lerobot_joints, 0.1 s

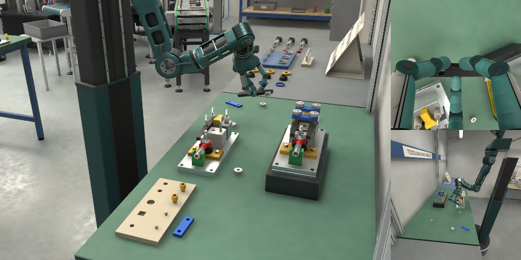R joints -34 9 110 43 -111 73, 357 287 166, 28 28 -92, 87 -49 11, 20, tips 0 -18 150, 13 7 150, -20 11 152. Torso joints 837. Base. Camera 1095 -989 699, -57 70 -43, 78 62 -2
{"j1.pos": -34.2, "j2.pos": 9.0, "j3.pos": 109.7, "j4.pos": 42.8, "j5.pos": -111.3, "j6.pos": 73.2, "grip.pos": 14, "thumb_x.pos": 0.0, "thumb_y.pos": -18.3, "thumb_z.pos": 150.4, "index_x.pos": 12.5, "index_y.pos": 7.2, "index_z.pos": 150.3, "middle_x.pos": -19.8, "middle_y.pos": 11.4, "middle_z.pos": 151.8, "t1.pos": 837.2, "forward.pos": 0.0, "left.pos": 0.0, "turn_left.pos": 0.0}

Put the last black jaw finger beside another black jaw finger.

{"j1.pos": -34.3, "j2.pos": 8.8, "j3.pos": 110.4, "j4.pos": 42.8, "j5.pos": -111.5, "j6.pos": 73.5, "grip.pos": 4, "thumb_x.pos": -1.0, "thumb_y.pos": -14.8, "thumb_z.pos": 149.3, "index_x.pos": 3.5, "index_y.pos": 8.2, "index_z.pos": 147.3, "middle_x.pos": -0.8, "middle_y.pos": 3.4, "middle_z.pos": 141.8, "t1.pos": 837.2, "forward.pos": -39.8, "left.pos": 1.8, "turn_left.pos": -5.7}
